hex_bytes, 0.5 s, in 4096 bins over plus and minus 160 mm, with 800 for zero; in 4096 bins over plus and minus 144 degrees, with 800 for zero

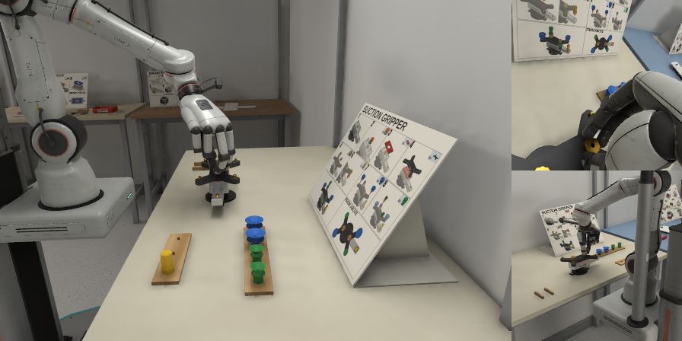R -111 294 936, 1 100 1, 60 0 -80, 15, tips 20 47 176, 34 84 178, 8 83 177, -15 61 80, -31 60 72. Base. Camera 1253, -1 31 95, 100 2 0

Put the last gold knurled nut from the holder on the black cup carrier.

8077FA8037FE7FCB37FEC800800800800800800800800800800800800800800800800800800
